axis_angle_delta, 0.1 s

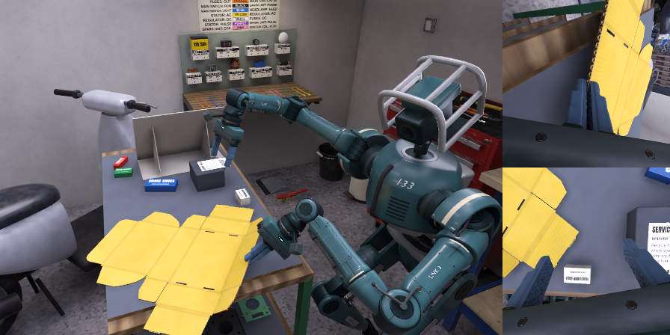R 537 -348 1034, 33 8 -94, 23 -97 0, 84. L 566 18 911, 75 -12 -65, 57 -38 73, 3. Base. Camera 822 690 1596, -31 -82 -49, -94 35 1

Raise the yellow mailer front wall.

right position: 0.0 0.0 0.0
left position: -1.6 -0.8 0.0; rotation: 0.16 0.45 0.88 5.7; gripper: 0.0
